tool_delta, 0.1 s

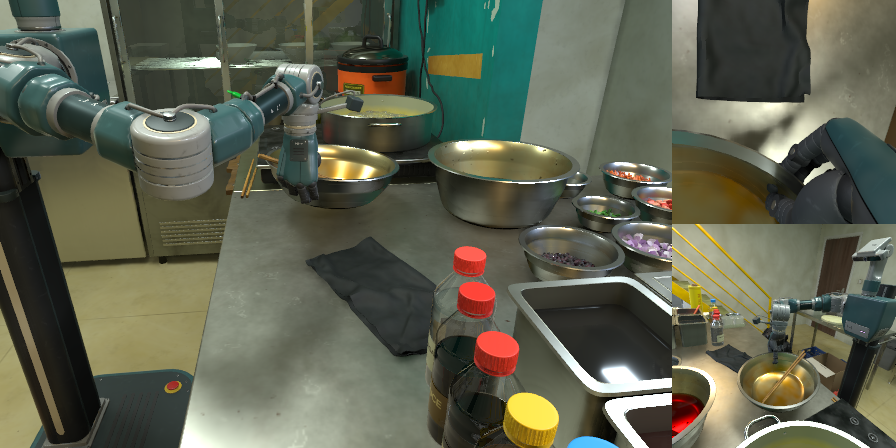R -51 358 909, 6 82 57, -9 57 -82, 0, tips 17 38 123, 22 51 124, 6 48 123, -10 44 58, -22 41 52. Camera 1253, 0 43 91, 100 0 0

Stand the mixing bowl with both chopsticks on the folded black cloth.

R501501497502501500500t503532483i497482490m498487492r500499498l500500500
